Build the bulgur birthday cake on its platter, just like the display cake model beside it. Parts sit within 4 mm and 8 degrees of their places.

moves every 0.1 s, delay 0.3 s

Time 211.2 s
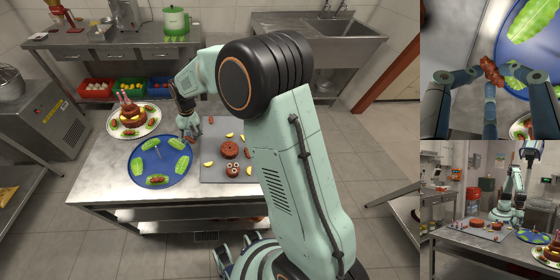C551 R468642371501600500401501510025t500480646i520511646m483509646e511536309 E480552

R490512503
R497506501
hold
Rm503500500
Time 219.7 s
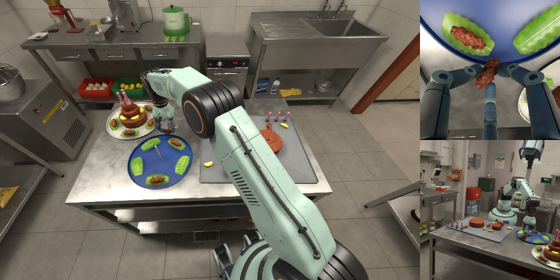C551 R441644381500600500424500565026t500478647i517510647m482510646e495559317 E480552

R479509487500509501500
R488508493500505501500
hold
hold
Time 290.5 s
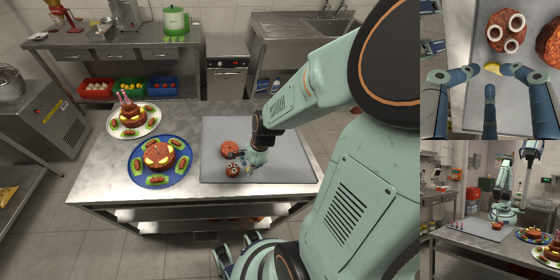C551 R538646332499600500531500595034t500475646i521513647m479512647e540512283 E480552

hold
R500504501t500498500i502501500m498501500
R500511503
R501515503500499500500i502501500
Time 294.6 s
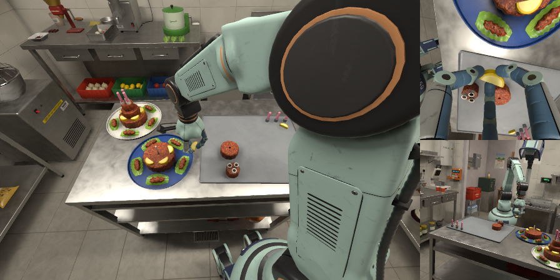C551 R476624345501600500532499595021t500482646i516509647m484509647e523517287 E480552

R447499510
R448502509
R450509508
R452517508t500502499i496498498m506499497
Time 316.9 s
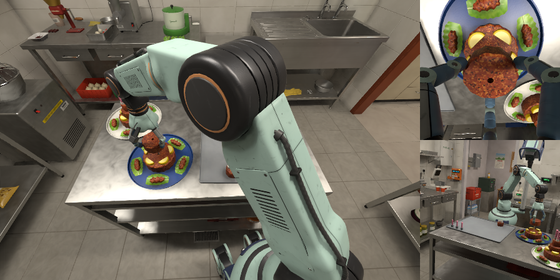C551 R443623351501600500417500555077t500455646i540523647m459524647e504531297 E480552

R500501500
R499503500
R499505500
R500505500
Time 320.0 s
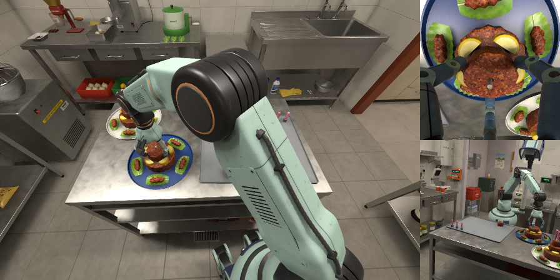C551 R442639351500600500417500555083t500451647i543525647m456525647e500535300 E480552

R500494500
R501483500i499500500
R512479498
R531484494
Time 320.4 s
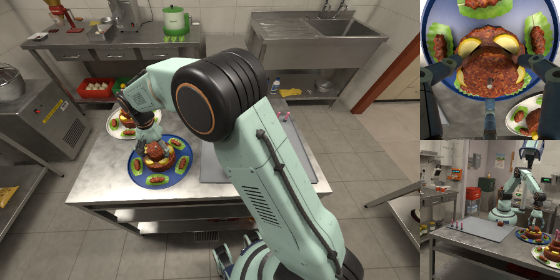C551 R442638351500600500417500555091t500447647i547527647m453527647e500535300 E480552

R546491491
R553496489
R554500489
R554502489
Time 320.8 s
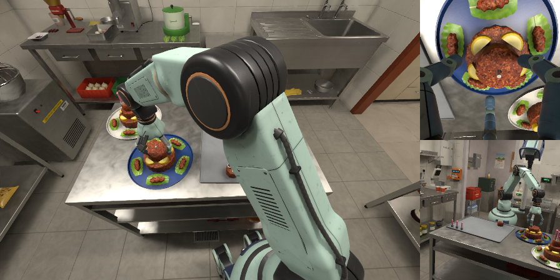C551 R454631349500600500417499555091t500447647i546527647m454527647e509527295 E480552

R553503489
R554504489
R554505489
R554505489
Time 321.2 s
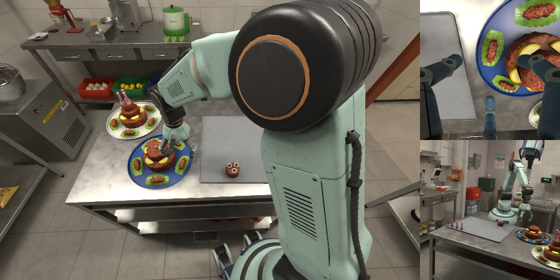C551 R477631344499600500417499555091t500447647i546527647m454527647e522518288 E480552

R553505490
R553507490
R549510490
R543512491
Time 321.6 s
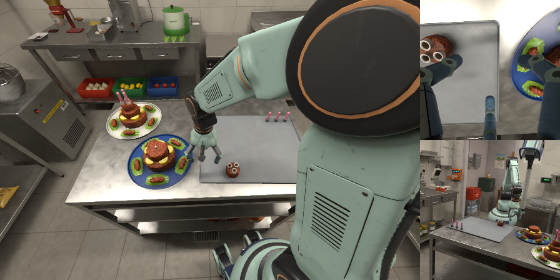C551 R501634339499600500417499555091t500447647i546527647m454527647e532513282 E480552

R531514493
R518516496
R508513498
R503506499
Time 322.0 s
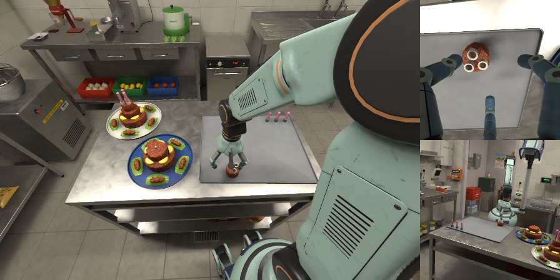C551 R518638335499600500417499555091t500447647i546527647m454527647e536511279 E480552

hold
hold
hold
R499508501t500511500i491494500m510494500
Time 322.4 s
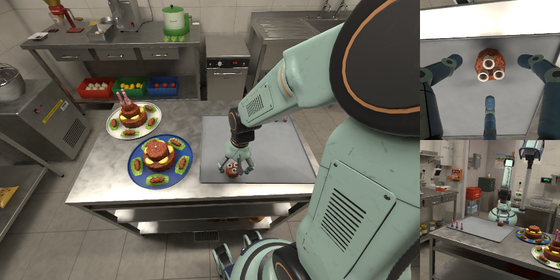C551 R521642334500600500417500555091t500447647i546527647m454527647e536512281 E480552

R499517501t500503500i496497500m504498500
R499519501t500503500m503498500
R499516500t500505500i496497500m504497500
R500513499t500505500m504497500
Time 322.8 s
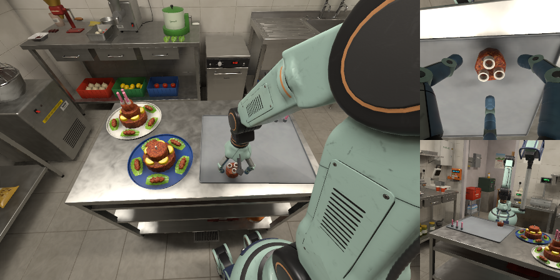C551 R521646334500600500417500555079t500453647i541524647m459524647e535513284 E480552

R500509499t500505500
Rt500503499i496498499m504498499
Rt500508499i490495498m510495498
R500500500t500501500i499500500m501500500
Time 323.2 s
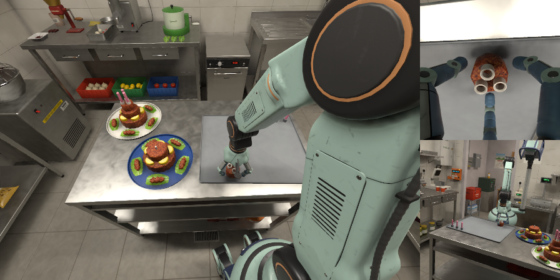C551 R521651334500600500417500555071t500457647i538521647m462522647e534516289 E480552

hold
Rt500504501i497498501m504498501
Rt500512500i490494500m510494500
hold
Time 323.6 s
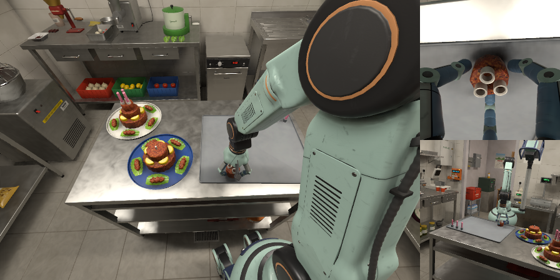C551 R521652334500600500417500555061t500461646i533519646m467519646e534516289 E480552

Rt500503500i493496500m501499500
Rt500504498i495497498m506496498
Rt500509497i490494496m512493496
Rt500513496i486492494m516490494
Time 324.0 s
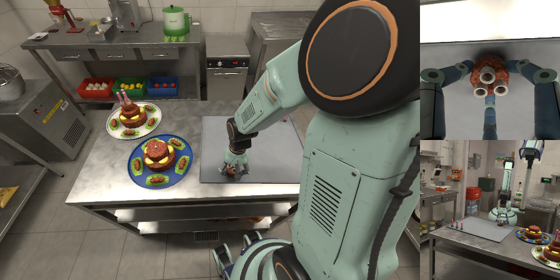C551 R521652334500600500417500555054t500465647i529517647m469518647e534516289 E480552

hold
R500498500
R497492501
R493484502500502500500
R480481504500508500500
R467481507500514500500
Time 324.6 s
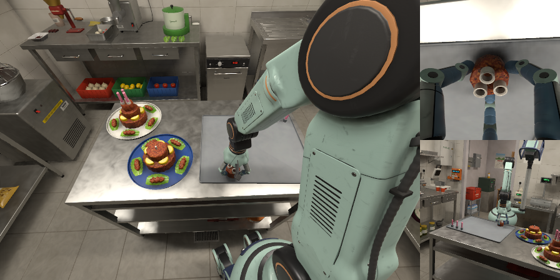C551 R521651334500600500417500555052t500466647i529517646m470517647e534515288 E480552

R460482509500517500500
R458483509500518501500
R457483509500518501500
R457483509500518501500
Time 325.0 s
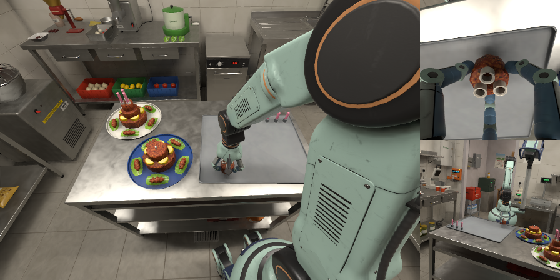C551 R508642337501600500428500570052t500466647i529517646m470517647e532514285 E480552

R457484509500518501500
R456485508500518501500
R456485508499518500500
R455485509500518500500
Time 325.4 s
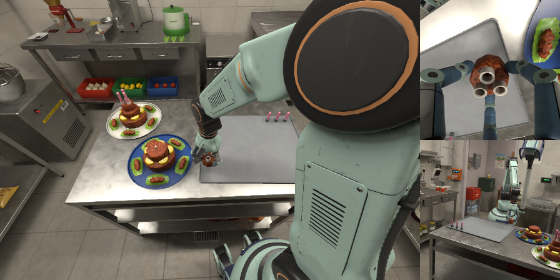C551 R489635342500600501450500587052t500466647i529517646m470517647e526516286 E480552

R456486509500518501500
R456486509500518501500
R456486510500518501500
R456488510500517501500i488491495
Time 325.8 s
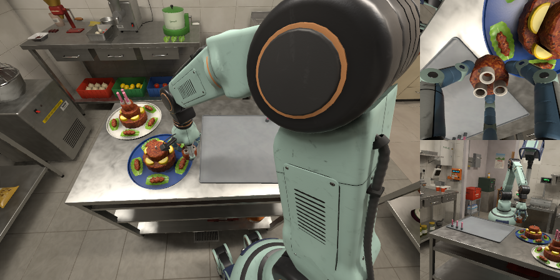C551 R472629345501600500472500596052t500466647i529517646m470517647e519520290 E480552

R459491509500516501500
R465495508501515500500
R474500506501511500500
R482505503500507501500
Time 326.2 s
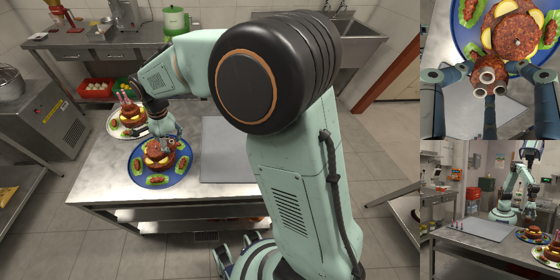C551 R451623350500600499501500600052t500465647i529516646m470517647e509526295 E480552

R491505502500504501500
hold
hold
hold
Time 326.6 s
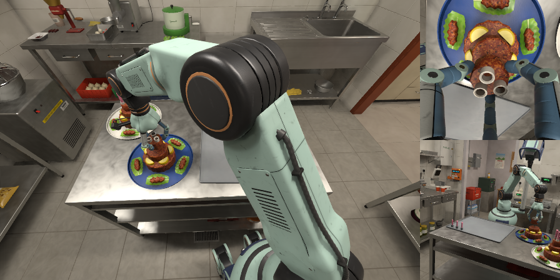C551 R443624352500600500514500599052t500465647i529516646m471517647e503531297 E480552

R500501500
R500503500
R500504500
R499505500
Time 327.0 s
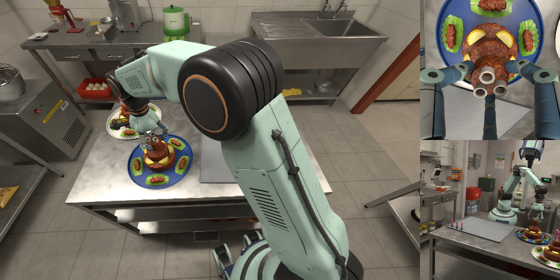C551 R443624352500600500514500599052t500465647i529516646m471517647e503531297 E480552

R499505500
R500504500i487493496m514491495
R501504500
R501504500
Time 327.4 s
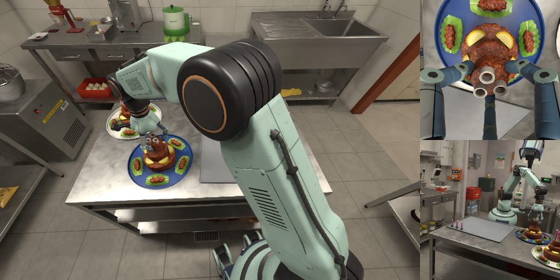C551 R442626352500600500514500599052t500465647i529516646m471517647e502532298 E480552

R500504500
R500505500
R500505500
R501504500
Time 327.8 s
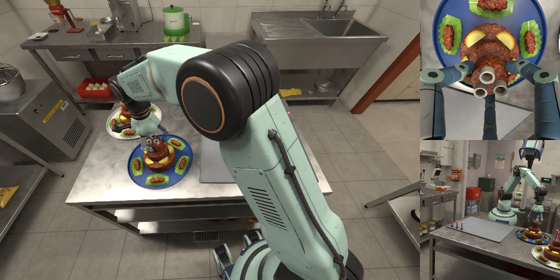C551 R442628352500600500514500599052t500466647i529517646m470517647e502532298 E480552

R501503500
hold
hold
hold
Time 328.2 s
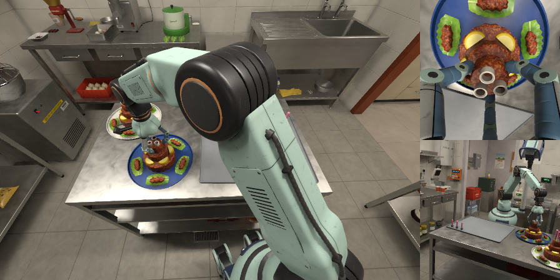C551 R443631352500600500514500599052t500466647i529517646m470517647e502533299 E480552

Rt500506498i493496498m507495498
Rt500500499i499500500m501500500
Rt500498500i502501500m498501500
Rt500496500i504502500m497502500
Rt500495500i505503500m496502500
hold
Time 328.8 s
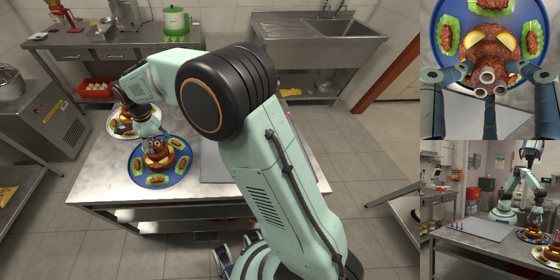C551 R443631352500600500514500599054t500464647i530517647m469518647e502533299 E480552

Rt500498500i502501500
hold
R500497500t500501500
R500492500
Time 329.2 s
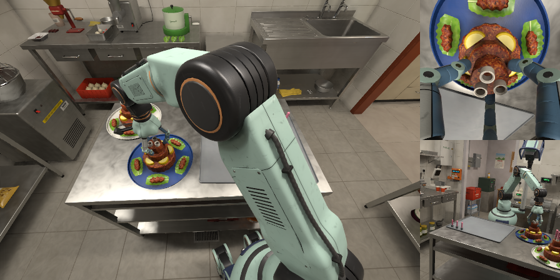C551 R443630352500600500514500599064t500459647i535520647m466520647e502533299 E480552

R499483500
R500473501
R500474501
R500486500
